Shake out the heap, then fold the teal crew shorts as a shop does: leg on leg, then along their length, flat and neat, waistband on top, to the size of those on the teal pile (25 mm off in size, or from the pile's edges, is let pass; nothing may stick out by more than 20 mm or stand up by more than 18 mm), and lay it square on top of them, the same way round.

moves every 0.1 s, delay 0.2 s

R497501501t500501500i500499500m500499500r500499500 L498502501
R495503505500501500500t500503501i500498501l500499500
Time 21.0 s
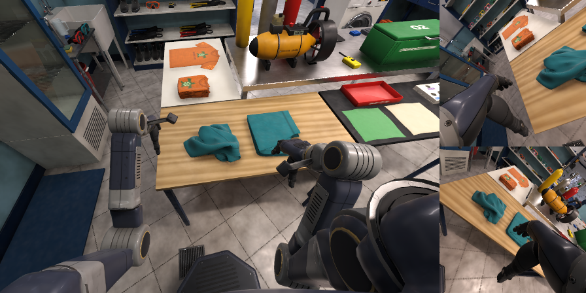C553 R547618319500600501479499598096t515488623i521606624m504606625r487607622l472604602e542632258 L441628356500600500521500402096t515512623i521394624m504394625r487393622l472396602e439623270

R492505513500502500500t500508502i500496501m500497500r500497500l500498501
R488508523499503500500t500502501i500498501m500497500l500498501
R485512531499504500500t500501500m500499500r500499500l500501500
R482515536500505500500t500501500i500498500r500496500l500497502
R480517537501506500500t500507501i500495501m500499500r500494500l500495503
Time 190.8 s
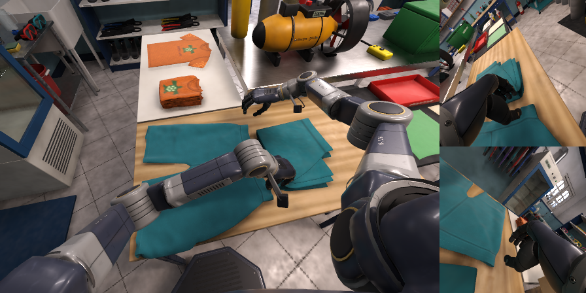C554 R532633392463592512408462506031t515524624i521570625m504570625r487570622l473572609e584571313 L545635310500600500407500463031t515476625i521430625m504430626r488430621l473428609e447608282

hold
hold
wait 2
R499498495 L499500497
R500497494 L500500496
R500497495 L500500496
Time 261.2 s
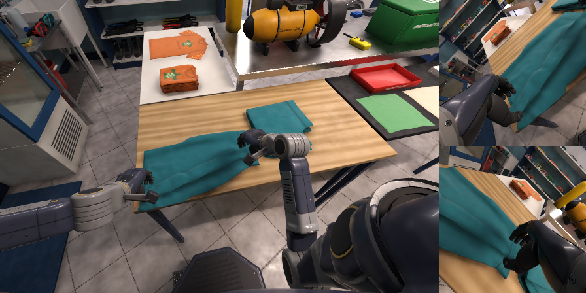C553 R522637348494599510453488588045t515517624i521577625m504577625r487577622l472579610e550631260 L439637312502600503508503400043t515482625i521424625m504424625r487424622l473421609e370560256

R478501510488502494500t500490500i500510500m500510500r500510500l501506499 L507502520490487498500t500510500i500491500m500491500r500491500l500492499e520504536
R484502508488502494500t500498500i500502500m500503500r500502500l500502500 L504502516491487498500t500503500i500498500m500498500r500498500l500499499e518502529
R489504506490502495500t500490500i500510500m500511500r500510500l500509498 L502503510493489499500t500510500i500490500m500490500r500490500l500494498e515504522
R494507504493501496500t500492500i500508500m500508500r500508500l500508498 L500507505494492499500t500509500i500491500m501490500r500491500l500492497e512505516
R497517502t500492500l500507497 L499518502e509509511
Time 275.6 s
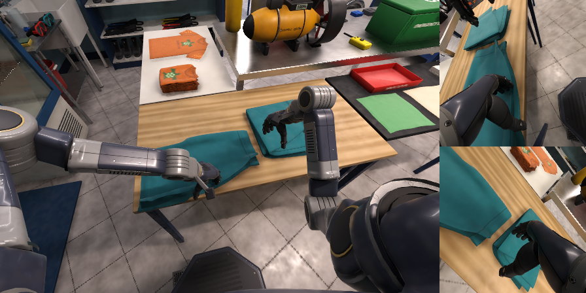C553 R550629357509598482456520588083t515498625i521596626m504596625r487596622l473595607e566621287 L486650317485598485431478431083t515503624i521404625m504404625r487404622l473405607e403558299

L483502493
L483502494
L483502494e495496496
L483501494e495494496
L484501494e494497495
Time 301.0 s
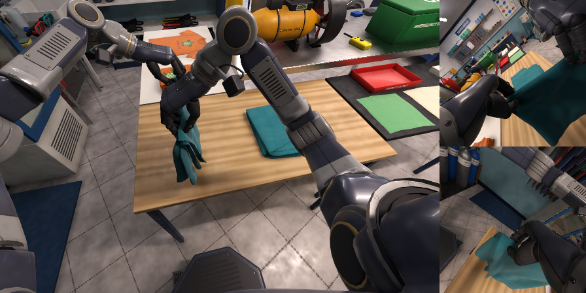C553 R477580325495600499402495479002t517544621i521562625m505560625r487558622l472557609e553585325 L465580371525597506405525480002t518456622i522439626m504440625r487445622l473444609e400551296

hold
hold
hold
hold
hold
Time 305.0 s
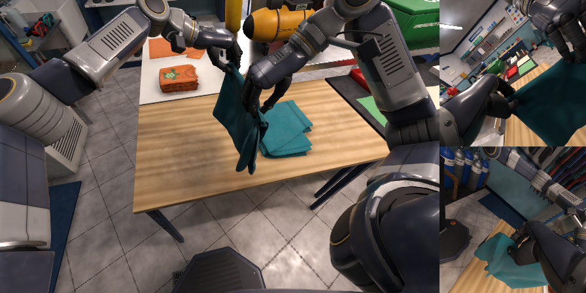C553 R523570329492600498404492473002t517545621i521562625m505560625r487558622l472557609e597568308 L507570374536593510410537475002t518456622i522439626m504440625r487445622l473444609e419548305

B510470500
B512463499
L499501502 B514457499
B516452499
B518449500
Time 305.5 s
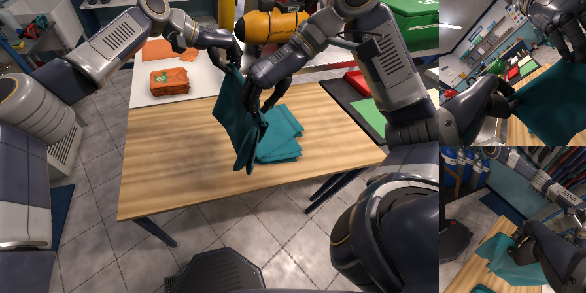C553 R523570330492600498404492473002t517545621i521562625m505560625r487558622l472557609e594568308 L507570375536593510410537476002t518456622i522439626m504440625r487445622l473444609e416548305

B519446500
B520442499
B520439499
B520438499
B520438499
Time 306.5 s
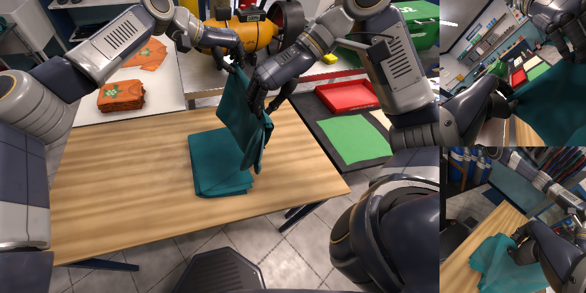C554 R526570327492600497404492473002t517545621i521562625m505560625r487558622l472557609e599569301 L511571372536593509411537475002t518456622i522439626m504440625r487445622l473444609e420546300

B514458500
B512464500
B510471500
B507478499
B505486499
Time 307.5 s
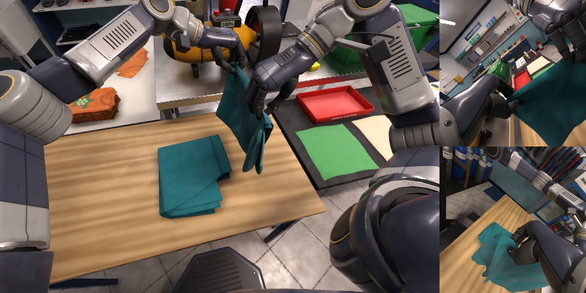C554 R526570327492600498404492473002t517545621i521562625m505560625r487558622l472557609e601569303 L510570372536593509410537475002t518456622i522439626m504440625r487445622l473444609e422546302

hold
hold
hold
hold
hold
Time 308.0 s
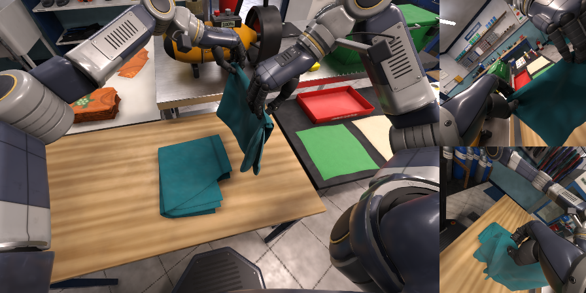C553 R526570327492600497404492474002t517545621i521562625m505560625r487558622l472557609e602569303 L511571373536593509410537475002t518456622i522439626m504440625r487445622l473444609e423546303

L499499498
hold
hold
hold
hold
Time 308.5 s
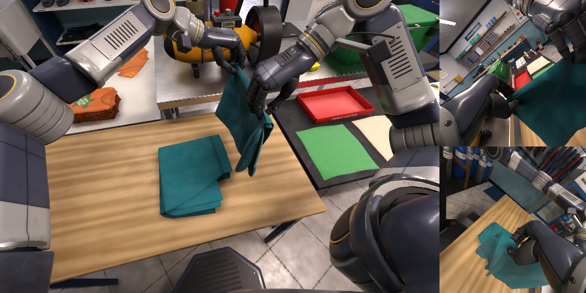C553 R526570327492600498404492473002t517545621i521562625m505560625r487558622l472557609e602569303 L511571373536593510410537475002t518456622i522439626m504440625r487445622l473444609e423546303

hold
hold
hold
hold
hold
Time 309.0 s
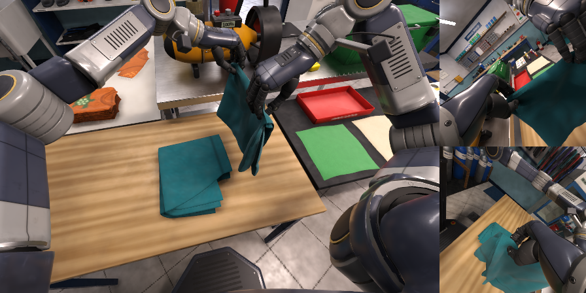C553 R526570327492600498404492473002t517545621i521562625m505560625r487558622l472557609e602569303 L511571372536593510410537475002t518456622i522439626m504440625r487445622l473444609e423546303

hold
hold
hold
hold
hold
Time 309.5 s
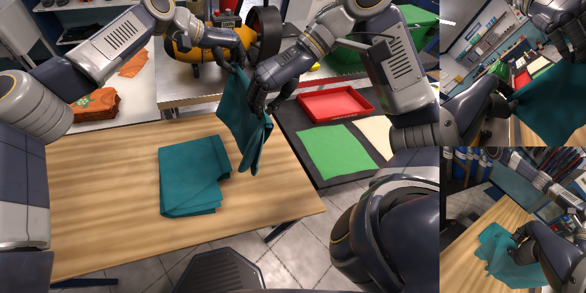C553 R526570327492600498404492473002t517545621i521562625m505560625r487558622l472557609e602569303 L511571372536593510410537475002t518456622i522439626m504440625r487445622l473444609e423546303

hold
hold
hold
hold
hold
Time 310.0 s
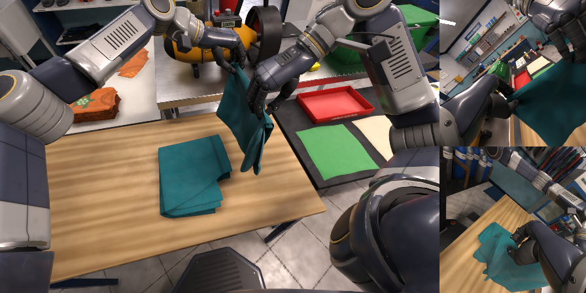C553 R526570327492600498404492473002t517545621i521562625m505560625r487558622l472557609e602569303 L511571372536593510410537475002t518456622i522439626m504440625r487445622l473444609e423546303

hold
hold
hold
hold
hold
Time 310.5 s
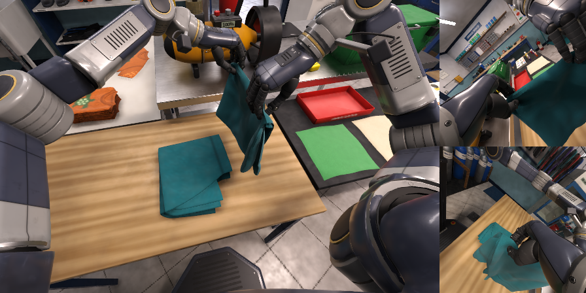C553 R526570327492600498404492473002t517545621i521562625m505560625r487558622l472557609e602569303 L511571372536593510410537475002t518456622i522439626m504440625r487445622l473444609e423546303

hold
hold
hold
hold
hold
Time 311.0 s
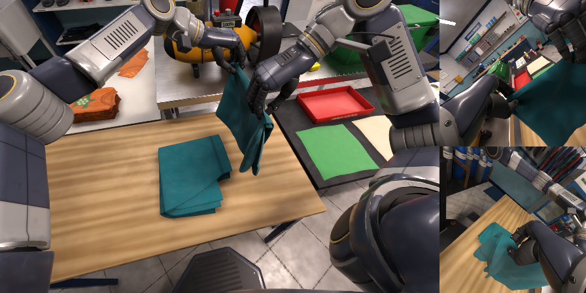C553 R526570327492600498404492473002t517545621i521562625m505560625r487558622l472557609e602569303 L511571372536593510410537475002t518456622i522439626m504440625r487445622l473444609e423546303

hold
hold
hold
hold
hold
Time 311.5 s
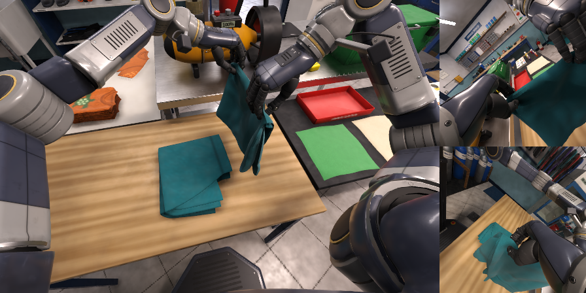C553 R526570327492600498404492473002t517545621i521562625m505560625r487558622l472557609e602569303 L511571372536593510410537475002t518456622i522439626m504440625r487445622l473444609e423546303

hold
hold
hold
R502504500 L501504500
R504509501 L504509501
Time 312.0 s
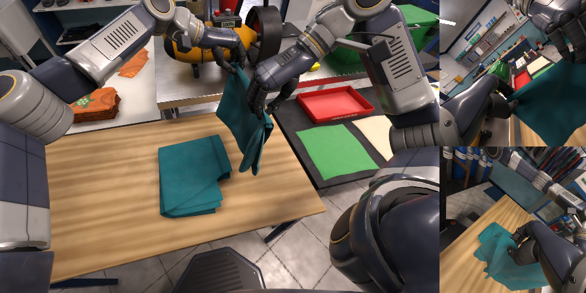C553 R526570327492600498404492473002t517545621i521562625m505560625r487558622l472557609e602569303 L511571372536593510410537475002t518456622i522439626m504440625r487445622l473444609e423546303

R505514501500500499500 L505514501
R505517502501500498500e506504492 L505516501
R504519501e509498490 L503518501
R502520500501500498500e506503492 L501520501t501478489
R499519499501500498500e501507496 L498520499
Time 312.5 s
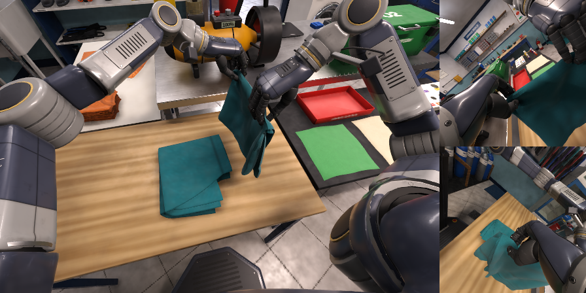C553 R529577329494600498404493473002t517545621i521562625m505560625r487558622l472557609e603572301 L513578374536593509410537475002t518456622i522439626m504440625r487445622l473444609e425550303

R496519498501500498500e499507498 L495519498501499500500
R491519496501500497500 L491518497
R486517494501500496500 L487517495
R483516494501500497500 L484516494
R482517493501500497500 L482516493e486509495
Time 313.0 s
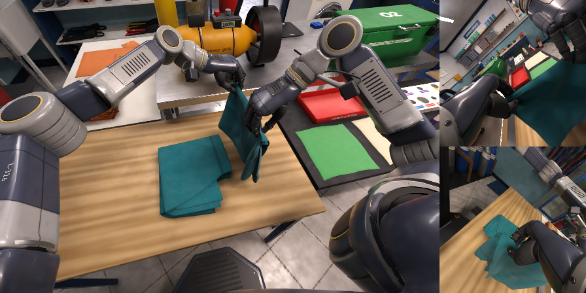C553 R527588328498600499404498473002t517544621i521562625m505560625r487558622l472557609e605575298 L511589374536593510411537475002t518456622i522439626m504440625r487445622l473444609e423556303

R482517493502500496500 L483517494e487509494
R483516493502500496500 L484517494500500499500e489512495
R484516494501500496500 L484516494
R483516494501500496500 L483516494500500499500
R482514493502500496500 L482514494
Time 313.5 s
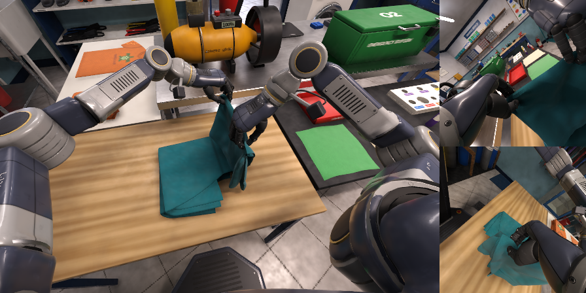C553 R518598326505600501404506473002t517544621i521562625m505560625r487558622l472557609e601577302 L503599371536593510411538475002t518456622i522439626m504440625r487445622l473444609e415562300

R481512493502500496500e485504512 L482512493500500499500
R480509493501500496500e483502514 L481510493
R480508492501500496500e485497514 L480508493
R479507493502500496500m500492497 L479508493501500499500
R479507493502500495500 L479507493
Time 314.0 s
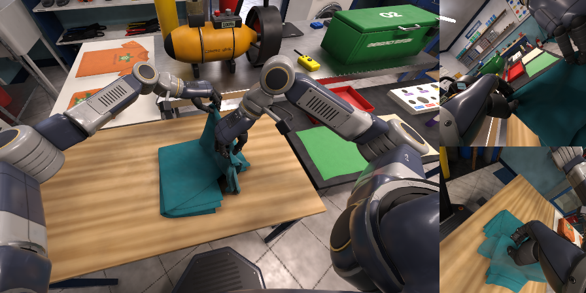C553 R509606323514599503405514473002t517544621i521562625m505560625r487558622l472557609e594578308 L493606368538592511411539475002t518456622i522439626m504440625r487445622l473444609e408568295

R478506492502500495500 L478506493e489505492
R477505492502500496500i499483494 L478505493e489503491
R478503492501500496500 L479504493500500499500e490505491
R480502492501500496500 L481502493e491504492
R484501494501501497500t501521490i499483494r501497499 L484501494
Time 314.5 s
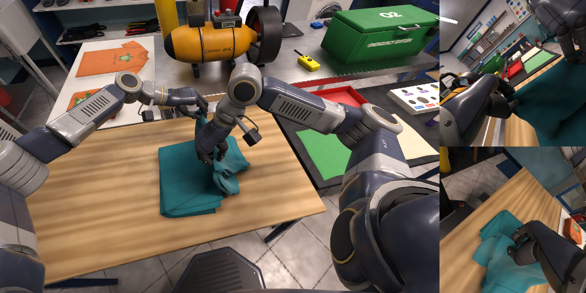C553 R497609320522597506406523473002t517544621i521562625m504560625r487558622l472557609e584575317 L481610365539592511412540475002t518456622i522439626m504440625r487445622l473444609e400572289

R488500495501500498500 L488500495
R494500497m500492497 L494499497
Rt501522489i499482493l500499500
Rm500491496
Rr500497500
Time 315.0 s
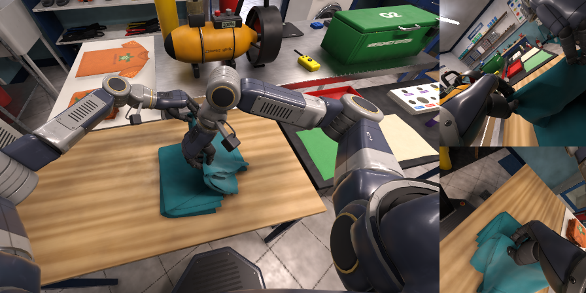C553 R491610318527596508408528474002t517544622i521561626m504559625r488557622l472557609e575572322 L475611363539591511412541475002t518456622i522439626m504440625r487445622l473444609e396574285

hold
hold
R500499498
R501498497r500498499 L501497497
R502498496
L500498498
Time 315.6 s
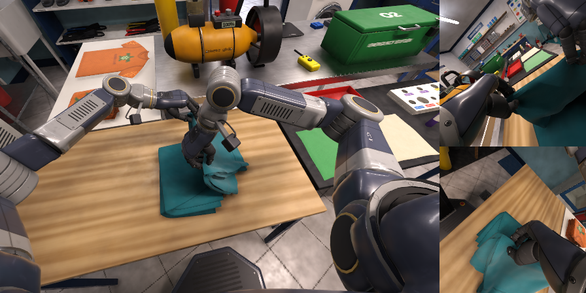C553 R491610318527596508408528474002t517544622i521561626m503559625r487556623l472556609e575572322 L475611363539591511412541475002t518456622i522439626m504440625r487445622l473444609e396573286

hold
R500499499
hold
hold
L501498499
R502498500500501500500 L505497501
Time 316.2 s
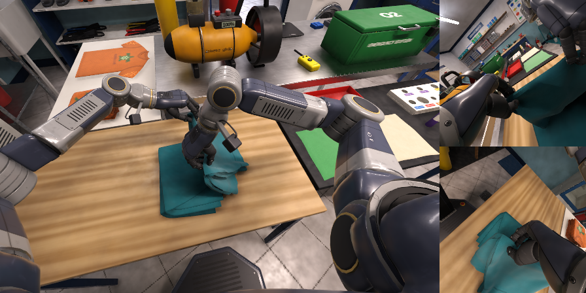C553 R491610317527596508408528474002t517544622i521561626m503559625r487556623l472556609e575572322 L475610363539591511412541475002t518456622i522439626m504440625r487445622l473444609e396573285

R503497502 L510495504
R504497503 L512495506
R504498504 L512496506
R502500502 L507498504
R499503500500500499500 L501502501
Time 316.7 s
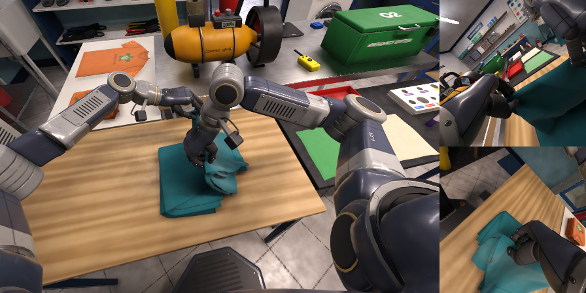C553 R492609319527596507407528474002t517544622i521561626m503559625r487556622l472556609e576572321 L479609365539591511412541475002t518456622i522439626m504440625r487445622l473444609e398573288

R496507498 L494509497
R494511497501500498500 L489514495e497507496
R493512496 L487515495500501499500e497507495
R493511496501500498500 L487513496
R492511496501500498500 L488512495501500499500
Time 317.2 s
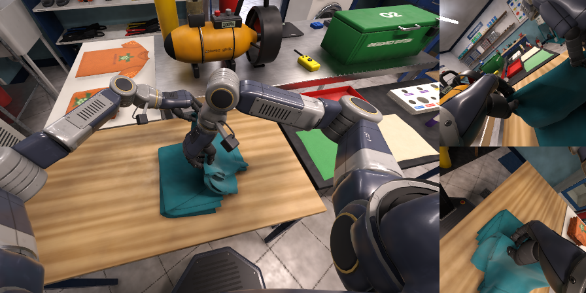C553 R491613319529595508408530475002t517544622i521561626m503559625r487556622l472556609e574573322 L477613365539591511412541475002t518456622i522439626m504440625r487445622l473444609e399574288

R490511496501500498500 L487511495501500498500
R488510495501501498500e486500504 L487511495501500498500
R488510495501500498500e485499504 L486510495
R488510495501500498500e485500504 L486510495500500498500
R487511495500500498500e483500504 L486510495500500498500
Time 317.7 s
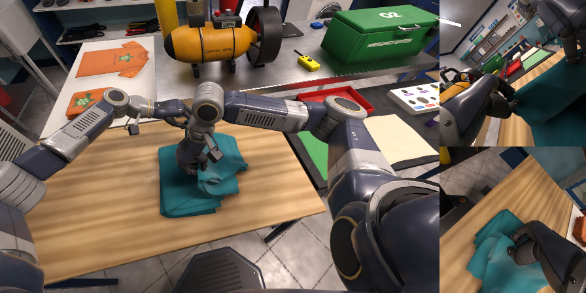C553 R485619317533594509409534475002t517544622i521561626m503559625r487556622l472556609e568574323 L470621363542590512413544476001t518456622i522439626m504440625r487445622l473444609e397580283

R487510495501500498500e483502503 L486510495501500498500
R487510495501500498500e483503502 L487510495501500498500
R487511495501500498500 L487510495
R487510495501500498500 L487510496501500498500
R487510495501500497500 L487511495501500497500
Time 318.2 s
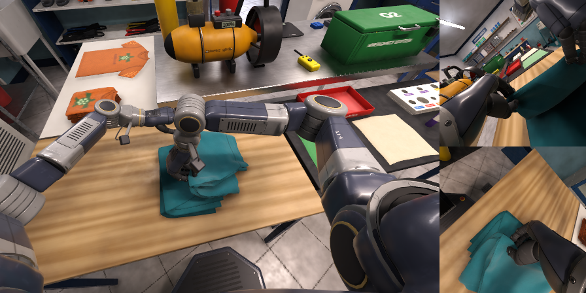C553 R478625316537592510411538475002t517543622i521561626m503559625r487556622l472556609e559574325 L463627361546588513415547476001t518456622i522439626m504440625r487445622l473444609e395585279

R487511495501500496500 L486511495501500497500
R487511495501500496500 L486510495501500497500
R487510494502500496500 L487510495501500497500
R487510494502500496500 L487511495501500497500
R487510495501500496500 L487511495501500497500e502504499
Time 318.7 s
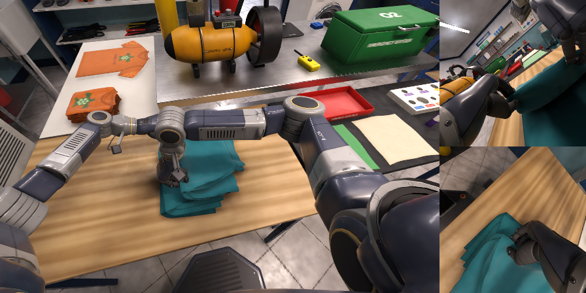C553 R471631314543589512414545476002t517543622i521561626m503559625r487556622l472556609e548575326 L455633359550585514418552477001t518456622i522439626m504440625r487445622l473444609e395591275

R487510495501501497500 L488510496501500497500
R488509495501500497500 L489509496501500497500
R491507496501500498500 L492507496
R494504497501500499500 L494504497500500499500
R498502498501500499500 L497502498
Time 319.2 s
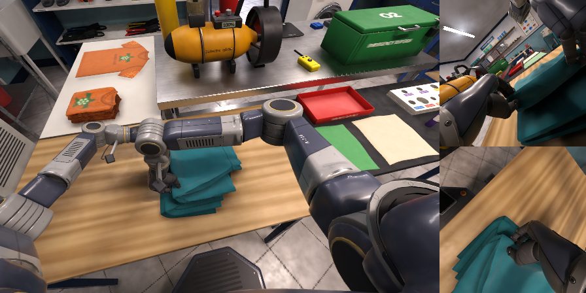C553 R464637311550586513417551477002t517543622i521561626m503559625r487556622l472556609e536576325 L449639357556582516421558478001t518456622i522439626m504440625r487445622l473444609e396594273

hold
hold
R501499499
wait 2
R499500499 L500500499500499499500
R498502498500500499500 L499502499
R497504497501500497500 L497504498501500498500
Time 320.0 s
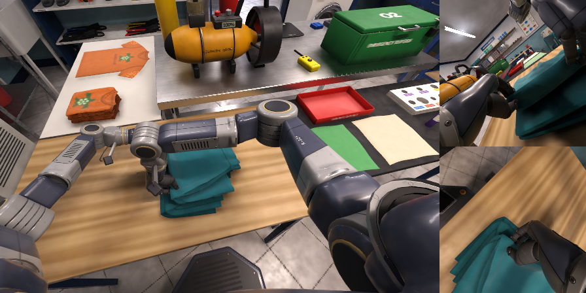C553 R463638311551585514418553478002t517543622i521561626m503559625r487556622l472556609e533576324 L447640357556581515421558479001t518456622i522439626m504440625r487445622l473444609e396595273

R496504497501500496500t502523489 L496504498501500498500
R494504497501500496500e485496497 L495504498501500497500
R494505497502500496500 L495504498501500497500
R494505497502500496500l500499500 L495505498501500497500
R494504497501500496500 L495505498501500497500e509506503
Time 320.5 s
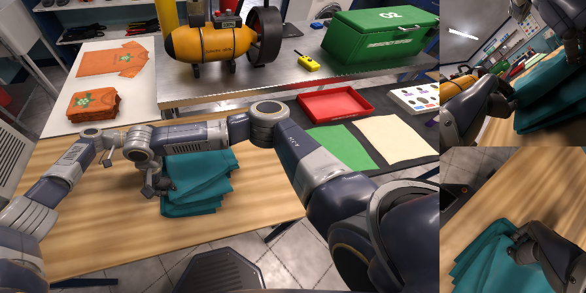C553 R460640311555582515421557478002t517543622i521561626m503559625r487556622l472556609e528576323 L445642356559579516424562479001t518456622i522439626m504440625r487445622l473444609e397597273

R493504497501500496500 L494505497501499497500
R493504497502500496500 L494505497501499498500m500509496
R493504497502500495500 L494505497501500497500
R493504497502500494500 L495505497501500497500
R494504497502500494500 L495505498501500497500
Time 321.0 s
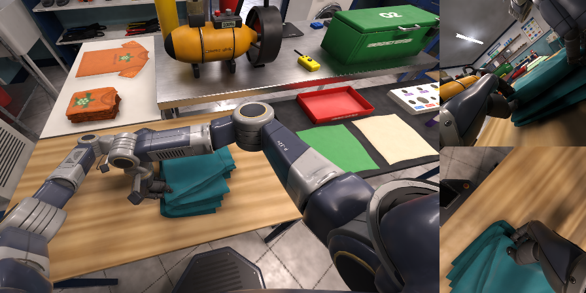C553 R457643310562577517426564479002t517543622i521561625m503559625r487556622l472555609e519575320 L442644355564575518428566480001t518456622i522438626m504440625r487445622l473444609e400599273

R494503497502500495500 L495505498500500497500
R496502498501500497500 L496504498500500498500l500501500
R497501498501500498500 L497502498500500498500
L499501499
hold
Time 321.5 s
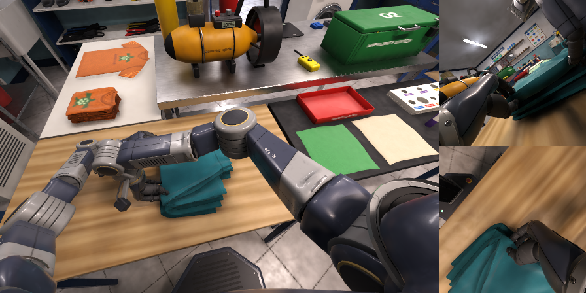C553 R454644309569570519433572481002t517543622i521561625m503559625r487556622l472555609e510575315 L439646355568570519432571481002t518456622i522438626m504440625r487445622l473444609e404599277

R500499499500500500500
L500501499
hold
hold
R501500498
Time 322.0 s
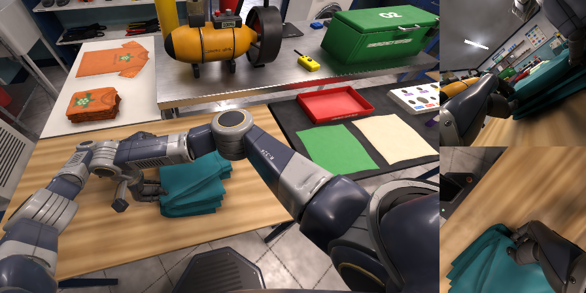C553 R453645309570568520434573481002t517543622i521561625m503559625r487556622l472555609e508575314 L439646355570569519434572481002t518456622i522438626m504440625r487445622l473445609e405599278

R501500497 L501501497
R501500496 L501501496
R501500495 L501501495
R501500495 L501501495
R501499494 L501501494500500501500
R501499494 L502501494
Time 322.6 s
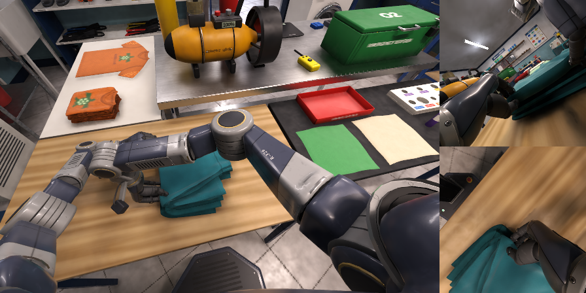C553 R453645308570569520434573482002t517543623i521561625m503559625r487556622l472555609e508575314 L439646354570569519434572481002t518456622i522438626m504440625r487445622l473445609e404600276

R501500494 L502501494
R501500494 L503501495
R501500494 L503501495
R501499495t502524488 L502501495
R501499496 L502501496
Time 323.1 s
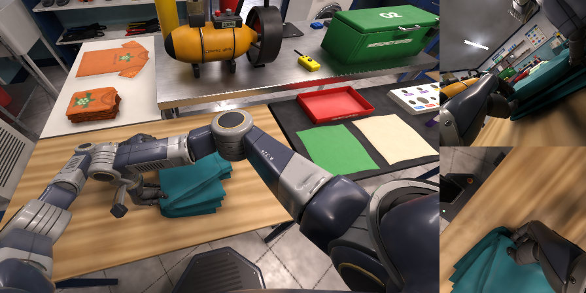C553 R453645306570569520434573482002t517543623i521561625m503559625r487556623l472555609e508576314 L439646352570569520434572481002t518456622i522438626m504440625r487445622l473445609e402601272

L502501497
hold
hold
L501499499500500500500
hold
hold
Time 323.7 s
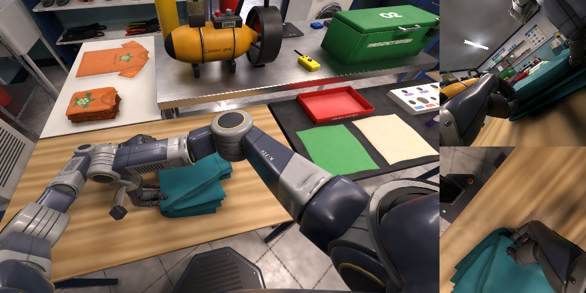C553 R453645305570569520434573482002t517543623i521561625m503559625r487556623l472555609e508576314 L439647351570569520434572481002t518456622i522438626m504440625r487445622l473445609e401602271

hold
Rt501522489i499483494m501492497l500501500 Lt500479490i498519493m501508497
Rt500512494i499488496m501495498r500500499l500503500 Lt499489495i498513495m501505498r500499499l499497500
Rt498498500i499496499m501500500r500503499l500506500 Lt497504501i499505498m500501500r500495499l500494500
Rt498491502i499500500m500502501r501504499l500507500 Lt497511502i500501499m500499500r500494500l500493500
R502500498t498491502m500502500r501504499 Lt497511502
Rt499492502i500501500m500502500 Lt497510502i500501500l500497500
Rt499490501i500506500m500506500r500506500l500506500 Lt497516502i500495500m500494500r500493500l500493500
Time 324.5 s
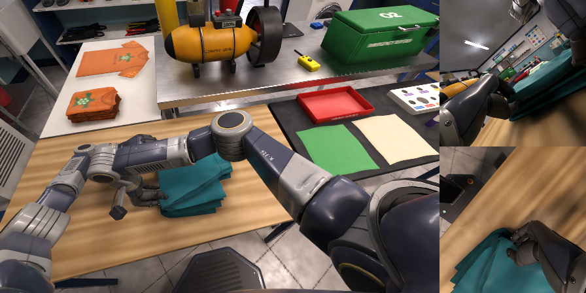C553 R453645305570569520434573482006t516538623i521560625m504559625r487559622l472561609e508576314 L439646351570569520434573481006t517460623i521439626m504440625r487441621l473440609e401602271

R501499500t500493500i500507500m500506500r500506500l500506500 L503501498500500501500t497516502i500494500m500492500l500493500
R501498500t500496499i500505500r500504500 Lt498515501i500493500r500494500l500494500
R500497499t501494499i500507500m500507500r500507500l500507500 L502499498t500507500i500493500m500493500r500493500l500493500
R499497498t500496500i500504500m500505500r500504500l500505500 L500497498t501501499m500496500
R497498498t500494500i500507500m500507500r500507500l500507500 L497497497t502500499i500495500m500495500r500494500l500494500
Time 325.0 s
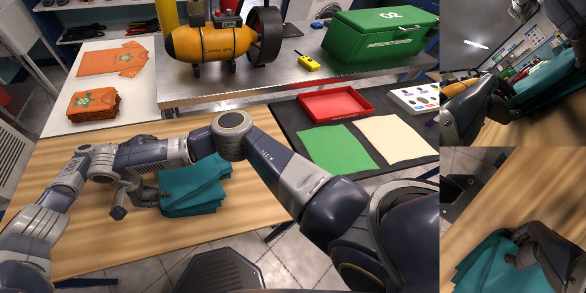C553 R453645304570569520434573482024t514527625i521566626m504566625r488566621l472568609e508576314 L439647351569569520433572481028t514477625i521434625m504433625r487434622l473432609e401602271

R495498498t500496500 L495497497t501501500i500496500m500496500r500495500l500495500
R493497497t500496500i500504500m500504500r500504500l500504500 L493497497
R490497496t500497500i500503500m500503500r500503500l500503500 L491496496t500502500i500497500m500497500r500497500l500497500
R488496495 L488495495
R486494495t500496500i500503500m500503500r500503500l500503500 L486494494t500503500i500497500m500497500r500497500l500497500
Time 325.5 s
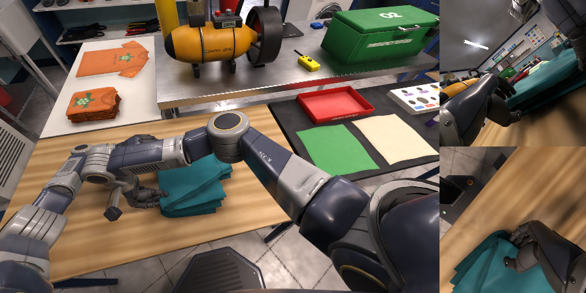C553 R450644304570568520434573482039t515520624i521574626m504574625r488575621l472577609e506575312 L437646350569569520433572481041t515481625i521425626m504425625r487425622l473423609e400602270

R486492495 L486491494
R487490495t500495500i500504500m500504500r500504500l500504500 L487489495t500504500i500496500m500496500r500496500l500496500
R489487495 L489487495
R491486496i500503500m500503500r500503500l500503500 L491486496t500503500i500497500m500497500r500497500l500497500
R494489497r500502500 L495488497
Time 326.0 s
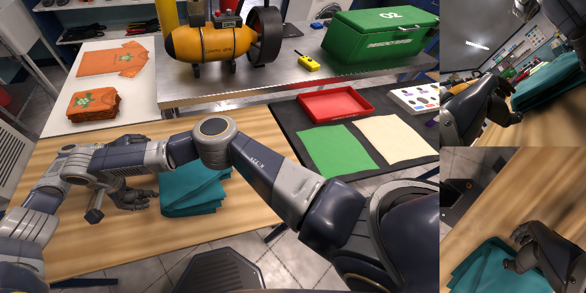C553 R443640302570568520434573482048t514515624i521578626m504578625r488579621l472581609e499573307 L429642348569569520433572481048t515484625i521422626m504422625r487421622l473419609e398600269

R497492498 L498491498
R500495499 L500495498
hold
hold
hold
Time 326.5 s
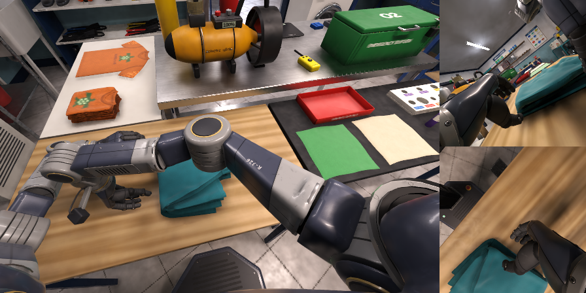C553 R439635300570569520434573482053t514513624i521581626m504581625r488582621l472584609e496571305 L426637347569569520433572481053t515487625i521419626m504419625r487418622l473416609e395599267

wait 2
L502499499
R502500499
hold
L502498499
hold
R502498499t501499500i500501500m500501500r500501500l500501500
R506492500499500502500
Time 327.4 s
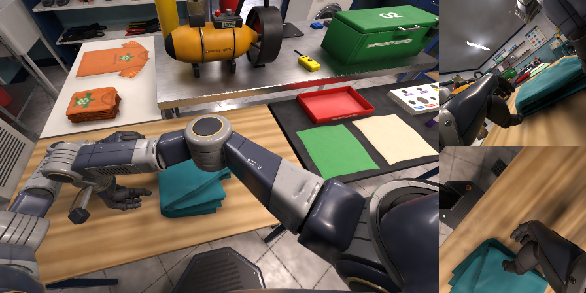C553 R439635301570568520434573482053t514513624i521581626m504581625r488582621l472584609e496571305 L426637347569569520433572481053t515487625i521419626m504419625r487418622l473416609e395599267

R512484502498500505500t500498500i500502500m500502500r500502500l500502500e518493519
R521476504498501508500t500498500i500502500e532491529
R528469504497501511500t500498500i500502500m500502500r500502500e543492533
R533467505496500513500t500497500i500502500m500502500r500502500l501502500e551495532
R537470506496500513500i500502500m500502500r500502500e554498527
